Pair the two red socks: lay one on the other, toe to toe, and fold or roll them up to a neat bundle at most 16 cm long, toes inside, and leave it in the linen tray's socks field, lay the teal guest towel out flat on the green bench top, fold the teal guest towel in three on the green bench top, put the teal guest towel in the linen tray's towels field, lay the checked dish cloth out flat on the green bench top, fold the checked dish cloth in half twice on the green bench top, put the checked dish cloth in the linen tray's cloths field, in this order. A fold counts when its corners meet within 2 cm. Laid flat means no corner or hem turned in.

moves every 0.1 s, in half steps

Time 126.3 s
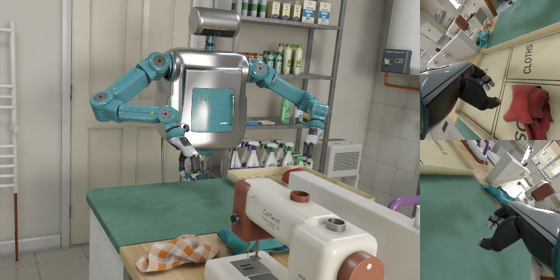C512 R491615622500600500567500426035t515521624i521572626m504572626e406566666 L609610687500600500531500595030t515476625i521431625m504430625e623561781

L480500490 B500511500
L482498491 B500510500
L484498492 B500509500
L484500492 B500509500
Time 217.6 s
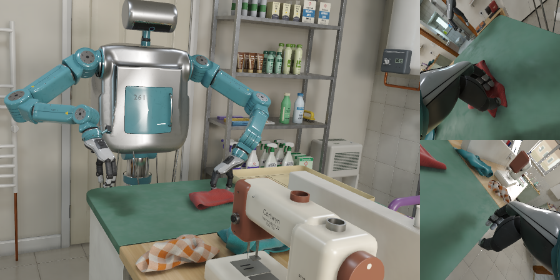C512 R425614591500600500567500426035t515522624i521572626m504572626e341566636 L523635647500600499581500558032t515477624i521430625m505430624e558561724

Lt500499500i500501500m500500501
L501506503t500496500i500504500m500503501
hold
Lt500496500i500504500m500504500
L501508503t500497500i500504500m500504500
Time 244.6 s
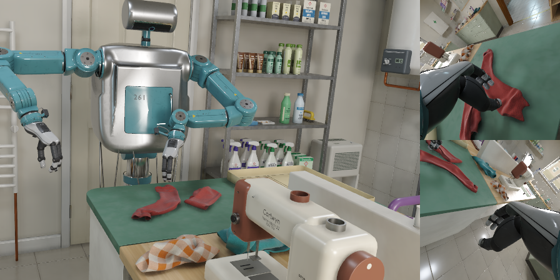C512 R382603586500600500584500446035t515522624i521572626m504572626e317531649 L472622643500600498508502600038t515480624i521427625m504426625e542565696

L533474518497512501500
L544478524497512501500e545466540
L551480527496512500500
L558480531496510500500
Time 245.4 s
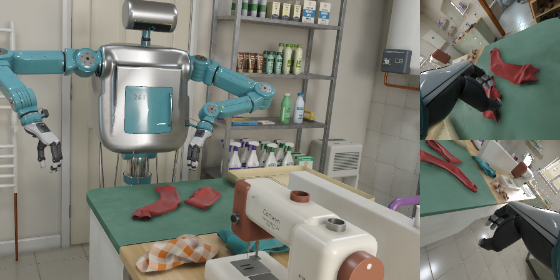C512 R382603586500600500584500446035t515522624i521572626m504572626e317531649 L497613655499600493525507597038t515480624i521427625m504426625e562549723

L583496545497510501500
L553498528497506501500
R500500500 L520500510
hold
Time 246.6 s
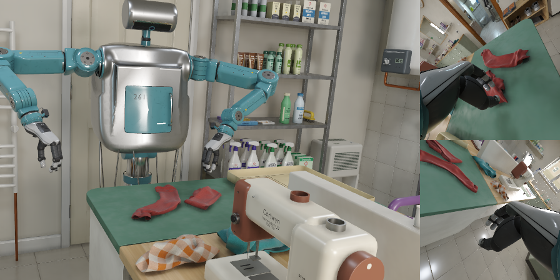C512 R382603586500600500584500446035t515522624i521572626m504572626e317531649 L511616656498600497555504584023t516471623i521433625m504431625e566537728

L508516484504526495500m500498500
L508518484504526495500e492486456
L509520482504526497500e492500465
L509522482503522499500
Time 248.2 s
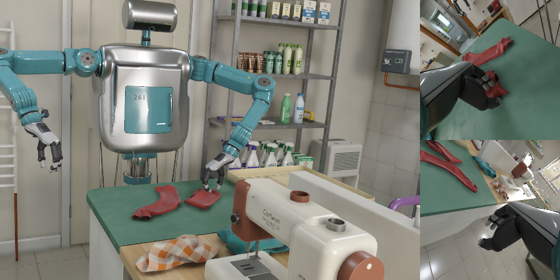C512 R382603586500600500584500446035t515522624i521572626m504572626e317531649 L514633649500600500579500561031t515476624i521430626m504429625e561543713

hold
L500500500500500500500
L500500500
Lm500500501
L500502500
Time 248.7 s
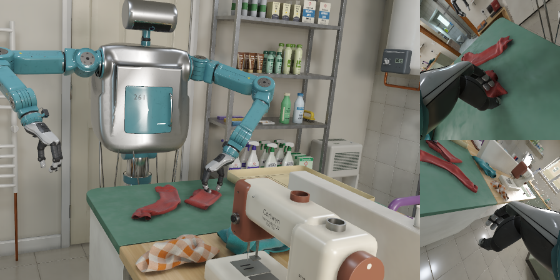C512 R382603586500600500584500446035t515522624i521572626m504572626e317531649 L514634648500600500579500561032t515476624i521430626m504429625e561544713

L500504500
L500506500
L500506500
L500506500
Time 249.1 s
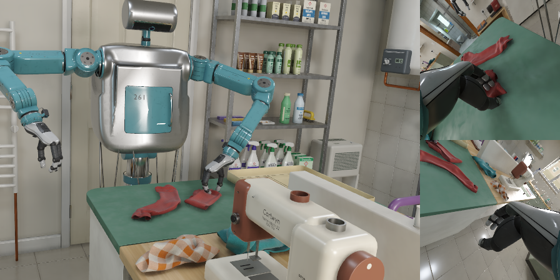C512 R382603586500600500584500446035t515522624i521572626m504572626e317531649 L514634648500600500579500561032t515476624i521430626m504429626e561544713

hold
hold
Lm500500499
L502506501i500499500
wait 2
Lt500497500i500502500m500502500
Lt500495500i500504500m500504501
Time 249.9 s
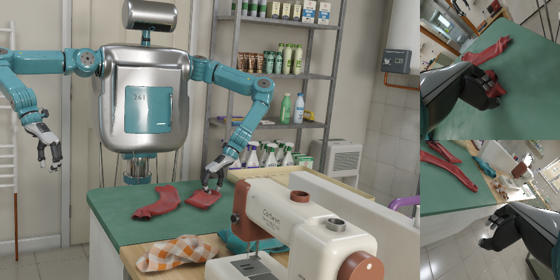C512 R382603586500600500584500446035t515522624i521572626m504572626e317531649 L514635648500600500579500561031t515476624i521431625m504430625e561545713

Lt500495500
Lt500495500i500504500m500504500
Lt500495500i500504500m500505500
Li500504500m500505500
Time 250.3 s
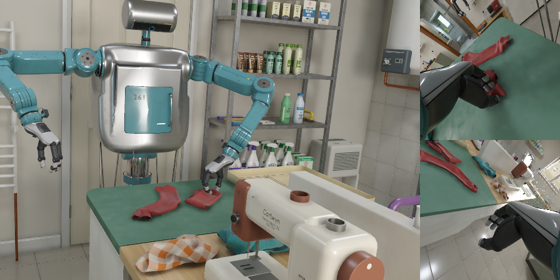C512 R382603586500600500584500446035t515522624i521572626m504572626e317531649 L514635648500600500579500561020t515470625i521435625m504435625e561545713

Lt500495500i500504500m500505500
L501506503t500495500i500504500m500505500
Lt500495500i500504500m500505500
Lt500495500i500504500m500505500
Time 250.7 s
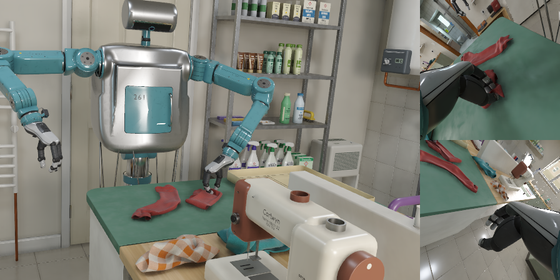C512 R382603586500600500584500446035t515522624i521572626m504572626e317531649 L514635648500600500579500561009t515464625i521440625m504441625e561545713

Lt500495500i500504500m500505500
Lt500495500i500504500m500505500
Lt500495500i500504500m500505500
Lt500493500i500505500m500506500
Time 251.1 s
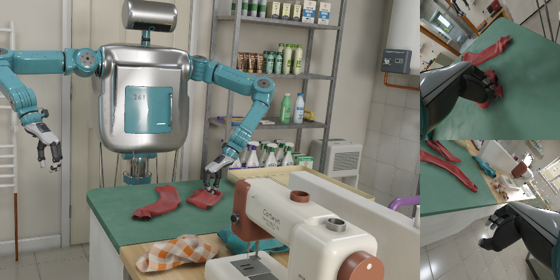C512 R382603586500600500584500446035t515522624i521572626m504572626e317531649 L514635648500600500579500561002t515461625i521443626m504446626e561545713

Lt500492499i500506500m500506499
L504508502t500497499i500507500m500501499
L504508502i500508498
Lt501484496i499508497m500506498
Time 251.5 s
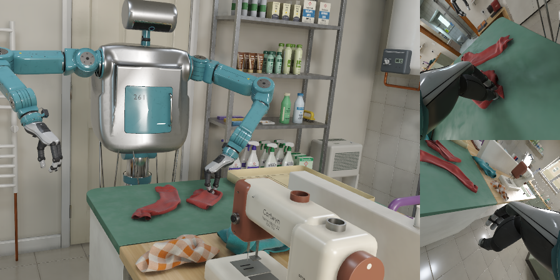C512 R382603586500600500584500446035t515522624i521572626m504572626e317531649 L514635648500600500579500561001t515463626i521447626m504446626e561545713

L503504504t503471490i499513494m500510496
L503504504t505459483i498518490m501513494
Lt506457481i498521489m501514493
L502506501m501515493
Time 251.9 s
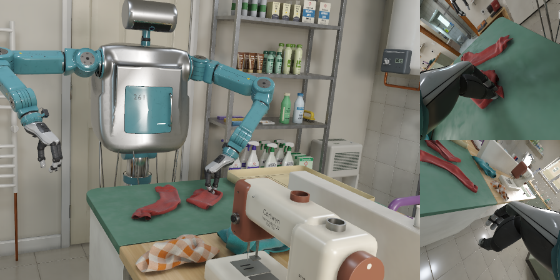C512 R382603586500600500584500446035t515522624i521572626m504572626e317531649 L514635648500600500579500561000t514460626i521448626m504447626e561545713

Lt505459481
hold
Lm497515492
Lt505459481
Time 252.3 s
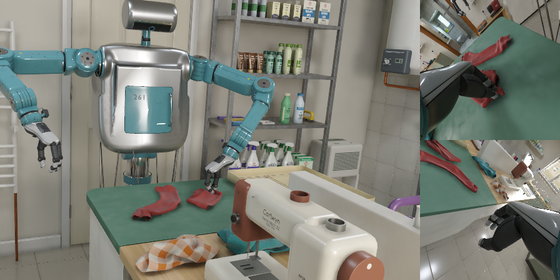C512 R382603586500600500584500446035t515522624i521572626m504572626e317531649 L514635648500600500579500561000t514460626i521447626m508447627e561545713

L501500503
L503488499499500502500
L501476498498500504500
L498470499497500505500
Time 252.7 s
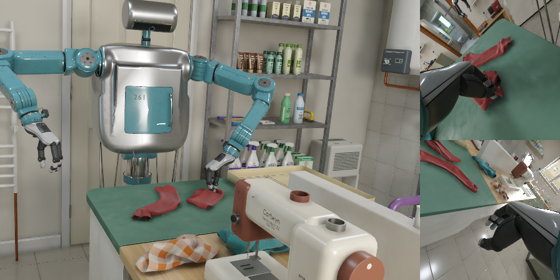C512 R382603586500600500584500446035t515522624i521572626m504572626e317531649 L514632648499600499580501561000t513460626i521447626m502448626e561544714

L501468498497498505500
L502468496496498505500
L502470492496498505500
L497470488495498506500
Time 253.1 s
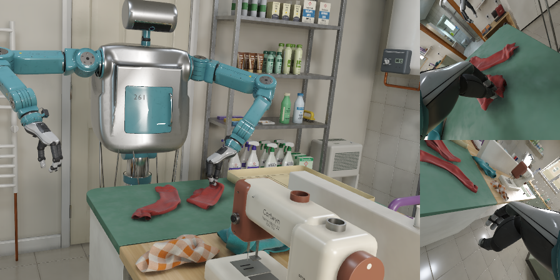C512 R382603586500600500584500446035t515522624i521572626m504572626e317531649 L514625647496600496579506562000t513460626i521447626m502448626e563542717

L494468484496498507500
L498464481495498506500
L498462477495496506500
L496464476496496505500e501486494
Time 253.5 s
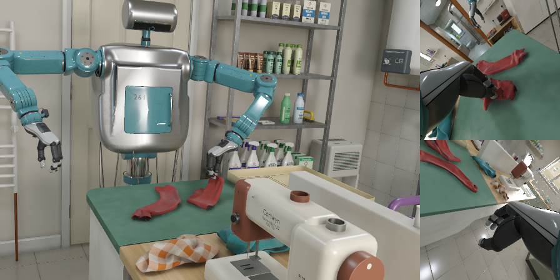C512 R382603586500600500584500446035t515522624i521572626m504572626e317531649 L513618643491599492577512563000t513460626i521447626m502448626e563541718

L494464477496498505500
L492462476495498506500
L494468481497498505500
L497484492498498504500
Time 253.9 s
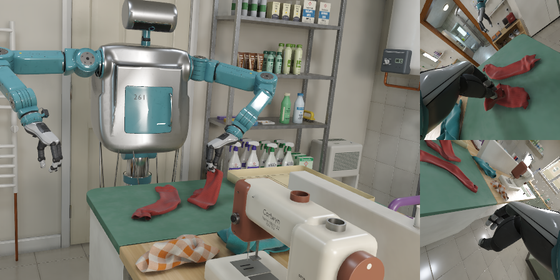C512 R382603586500600500584500446035t515522624i521572626m504572626e317531649 L512610638487599489575517564000t513460626i521447626m502448626e563539717

hold
hold
L500500500
hold
L500496496
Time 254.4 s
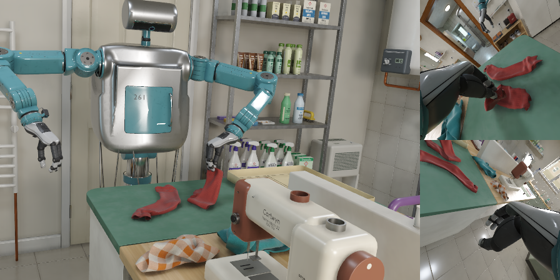C512 R382603586500600500584500446035t515522624i521572626m504572626e317531649 L512609638487598489575517564000t513460626i521447626m502448626e563539717

L501476485496498503500
L502454477495496506500
L503446475495496506500e503482499
L503446475493496505500
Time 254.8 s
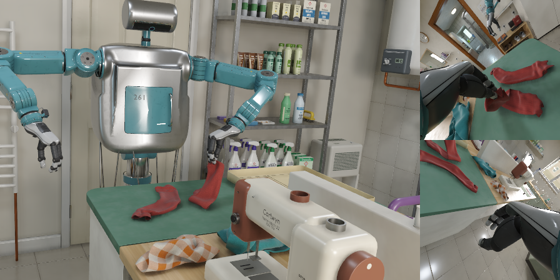C512 R382603586500600500584500446035t515522624i521572626m504572626e317531649 L512600633483597485573522565000t513459626i521447626m502448626e563537717

L500446478493496505500
L498444477494496508500
L498444477494496508500
L501444476492496507500
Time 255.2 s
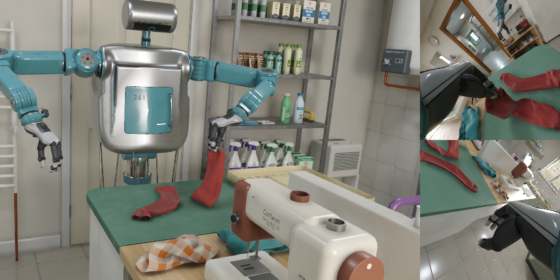C512 R382603586500600500584500446035t515522624i521572626m504572626e317531649 L512588628479596480569529566000t513459626i521447626m502448626e564534717

L500442478493496505500e500480496
L497440479495496506500
L494436479492496507500
L494434481491494509500
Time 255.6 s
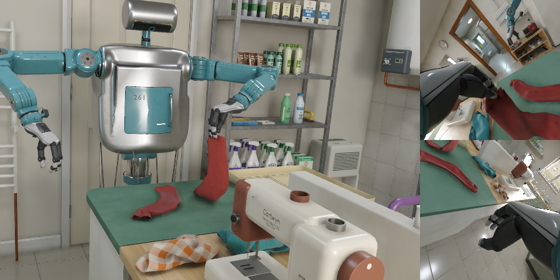C512 R382603586500600500584500446035t515522624i521572626m504572626e317531649 L511576624475594475566535566000t513459626i521447626m502448626e564530716

L494430484492492507500e501474503
L494426486490492506500
L488426488490492506500
L486430489491494509500
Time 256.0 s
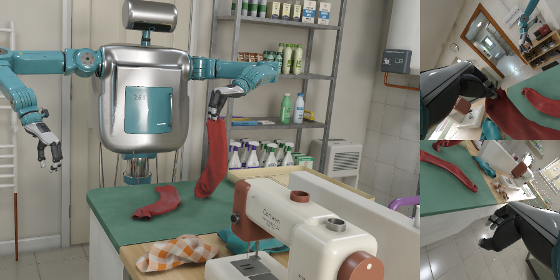C512 R382603586500600500584500446035t515522624i521572626m504572626e317531649 L509559620472590466559544567000t513459626i521447626m502448626e564525717

L486434487491494509500e498472499
L487442485492492507500
L487454485492492507500
L486466482492494507500
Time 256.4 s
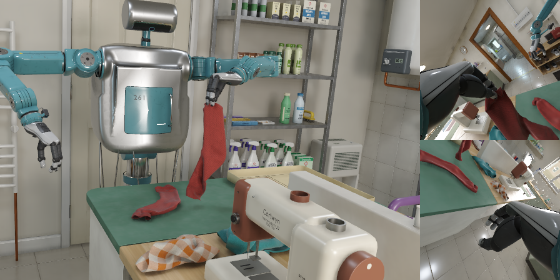C512 R382603586500600500584500446035t515522624i521572626m504572626e317531649 L505547616469586460553551568000t513459626i521447626m502448626e563519717

L485476480493494505500
L484482479
L479484479497496501500
L480486477
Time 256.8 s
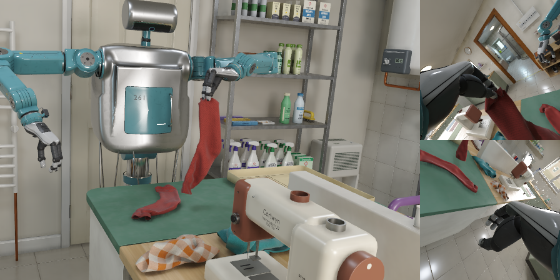C512 R382603586500600500584500446035t515522624i521572626m504572626e317531649 L501543612468584456550554568000t513459626i521447626m502448626e562516713

L478490476498496499500
L476492475497496501500
L475490474
L475492474499496502500
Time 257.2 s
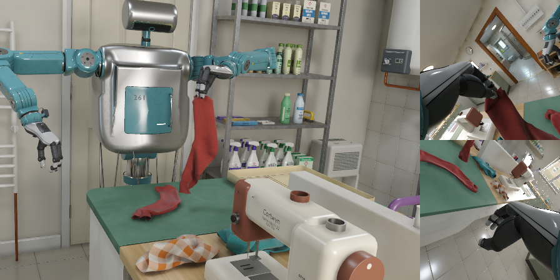C512 R382603586500600500584500446035t515522624i521572626m504572626e317531649 L496541606469584455548555568000t513459626i521447626m502448626e559512707

L473492473e476460473
L471490473497496501500
L470490470
L468492469498496499500
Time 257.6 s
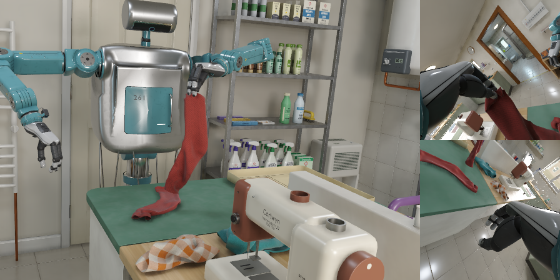C512 R382603586500600500584500446035t515522624i521572626m504572626e317531649 L490539600469583453546556569000t513459626i521447626m502448626e553504701

L469494467499496502500
L467494468497496501500
L467496468497496501500
L465494467497496501500
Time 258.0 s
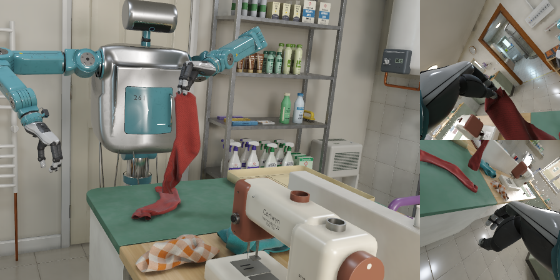C512 R382603586500600500584500446035t515522624i521572626m504572626e317531649 L482538593470582451544557570000t513459626i521447626m502448626e543495694

L461496466499496502500
L459496466
L457496466498496499500
L457498466497496501500
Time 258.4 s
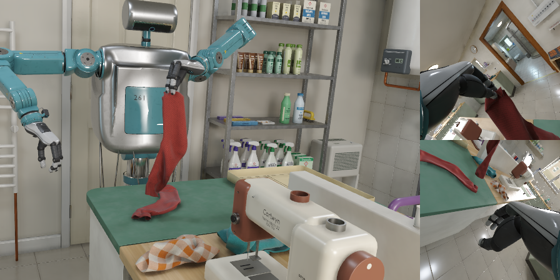C512 R382603586500600500584500446035t515522624i521572626m504572626e317531649 L473537586471582450542558570000t513459626i521447626m502448626e531489687

L456498463497496501500
L459500465497496501500
L477500480
hold
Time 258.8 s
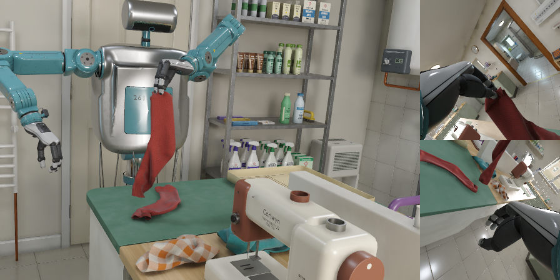C512 R382603586500600500584500446035t515522624i521572626m504572626e317531649 L466537580471581449540559570000t513459626i521447626m502448626e520487682

hold
hold
hold
L498500499
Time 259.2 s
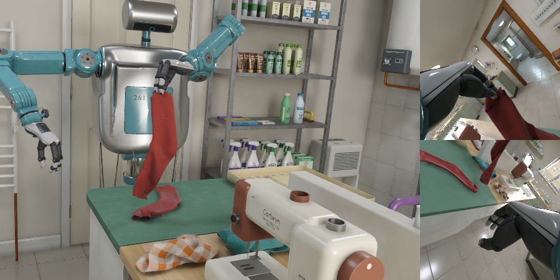C512 R382603586500600500584500446035t515522624i521572626m504572626e317531649 L467537580471581448540559570000t513459626i521447626m502448626e519486682

hold
hold
hold
hold
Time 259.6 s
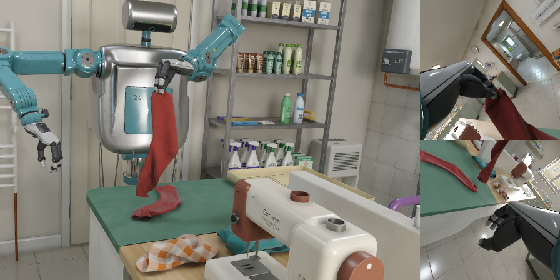C512 R382603586500600500584500446035t515522624i521572626m504572626e317531649 L466537580471581448540559570000t513459626i521447626m502448626e519486682

hold
hold
hold
hold
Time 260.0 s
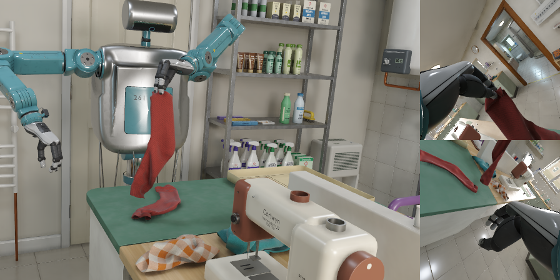C512 R382603586500600500584500446035t515522624i521572626m504572626e317531649 L466537580471581448540559570000t513459626i521447626m502448626e519486682

hold
hold
hold
hold
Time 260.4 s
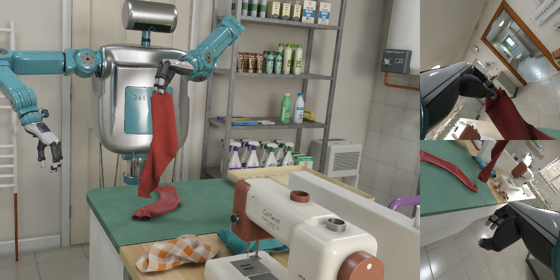C512 R382603586500600500584500446035t515522624i521572626m504572626e317531649 L466537580471581448540559570000t513459626i521447626m502448626e519486682

hold
hold
hold
hold
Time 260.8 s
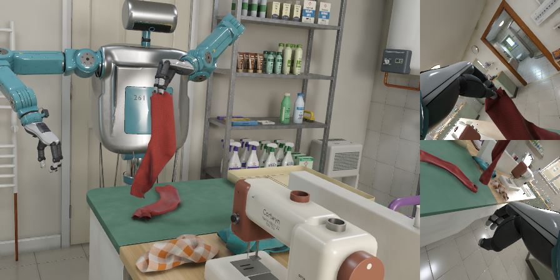C512 R382603586500600500584500446035t515522624i521572626m504572626e317531649 L466537580471581448540559570000t513459626i521447626m502448626e519486682

hold
hold
hold
hold
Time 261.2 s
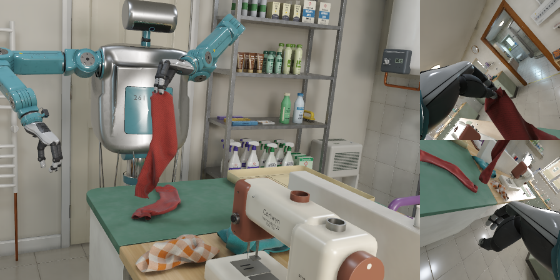C512 R382603586500600500584500446035t515522624i521572626m504572626e317531649 L466537580471581448540559570000t513459626i521447626m502448626e519486682

hold
hold
hold
hold
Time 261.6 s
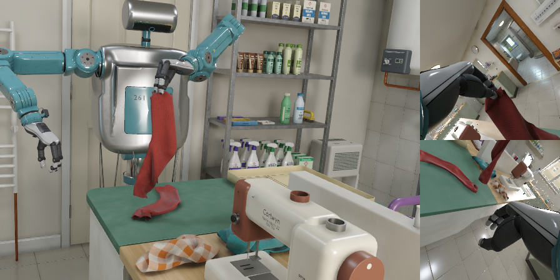C512 R382603586500600500584500446035t515522624i521572626m504572626e317531649 L466537580471581448540559570000t513459626i521447626m502448626e519486682

hold
hold
hold
hold
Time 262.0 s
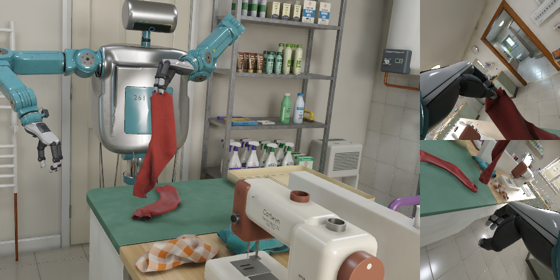C512 R382603586500600500584500446035t515522624i521572626m504572626e317531649 L466537580471581448540559570000t513459626i521447626m502448626e519486682

hold
hold
hold
hold
hold
